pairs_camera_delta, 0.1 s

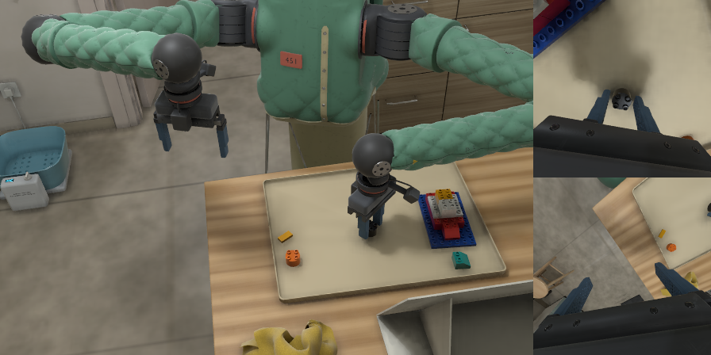R -143 -61 1258, 8 72 69, 97 12 -23, 110. L 229 107 1385, 8 72 69, -67 55 -50, 41. Camera 1067, -8 -73 -68

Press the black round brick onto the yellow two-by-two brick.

R: position x=+0 y=+0 z=+0 | L: position x=+0 y=+1 z=+2 rotation rx=-0.1 ry=+0.0 rz=+0.0
